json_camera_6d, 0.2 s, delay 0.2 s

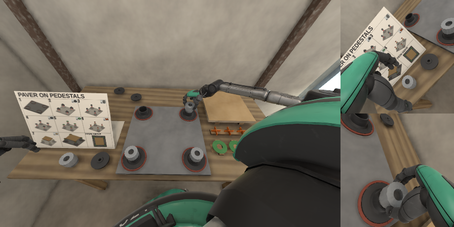R 126 -49 723, -4 66 75, -70 -55 45, 49, tips 16 15 124, 24 79 125, 7 80 125, -10 43 56, -22 42 51. L -448 145 327, -3 66 75, -29 71 -64, 84, tips 15 2 124, 23 -96 126, 6 -96 125, -10 -40 66, -21 -39 59. Base. Head -28 45. Camera 586, 3 -67 -74
{"right": {"position": [0.126, -0.049, 0.723], "rotation": [-0.709, 0.510, -0.487, -0.704, -0.548, 0.451], "gripper": 0.049, "thumb": [0.016, 0.015, 0.124], "index": [0.024, 0.079, 0.125], "middle": [0.007, 0.080, 0.125], "ring": [-0.010, 0.043, 0.056], "little": [-0.022, 0.042, 0.051]}, "left": {"position": [-0.448, 0.145, 0.327], "rotation": [0.957, 0.232, -0.172, -0.287, 0.710, -0.642], "gripper": 0.084, "thumb": [0.015, 0.002, 0.124], "index": [0.023, -0.096, 0.126], "middle": [0.006, -0.096, 0.125], "ring": [-0.010, -0.040, 0.066], "little": [-0.021, -0.039, 0.059]}, "base": [0.000, 0.000, 0.000], "head": [-0.487, 0.785]}

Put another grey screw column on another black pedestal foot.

{"right": {"position": [0.127, -0.046, 0.725], "rotation": [-0.890, 0.322, -0.322, -0.454, -0.674, 0.583], "gripper": 0.035, "thumb": [0.019, 0.049, 0.115], "index": [0.022, 0.062, 0.122], "middle": [0.006, 0.063, 0.120], "ring": [-0.011, 0.043, 0.056], "little": [-0.022, 0.042, 0.051]}, "left": {"position": [-0.448, 0.145, 0.328], "rotation": [0.958, 0.232, -0.172, -0.287, 0.710, -0.643], "gripper": 0.084, "thumb": [0.015, 0.003, 0.124], "index": [0.023, -0.096, 0.126], "middle": [0.006, -0.097, 0.125], "ring": [-0.010, -0.040, 0.066], "little": [-0.021, -0.039, 0.059]}, "base": [0.000, 0.000, 0.000], "head": [-0.486, 0.785]}
